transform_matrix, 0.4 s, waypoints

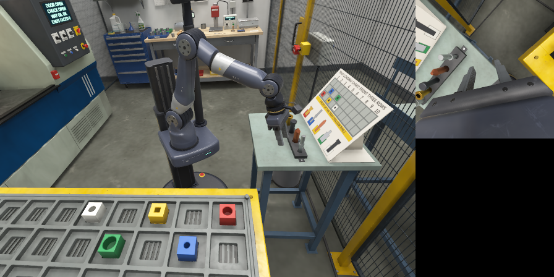R 482 289 157, 27 17 -95, 50 -87 -2, 46. Base. Camera 945 -230 678, -73 31 -61, 44 89 -8
matrix: 0.825 0.499 0.267 0.482 0.469 -0.867 0.171 0.289 0.317 -0.016 -0.948 0.157; gripper: 0.046
base: 0.000 0.000 0.000

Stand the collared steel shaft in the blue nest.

matrix: 0.667 0.707 0.235 0.476 0.660 -0.707 0.253 0.427 0.345 -0.013 -0.939 0.137
